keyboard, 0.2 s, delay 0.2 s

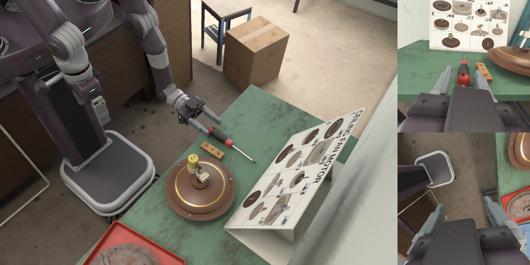R -290 624 549, -1 100 1, 71 1 -70, 94. L 44 830 650, 73 10 -67, -68 10 -73, 53. Base. Camera 865, 0 80 60, 100 0 0

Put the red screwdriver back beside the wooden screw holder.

L> a16 r13 w15 q1 j3 z14
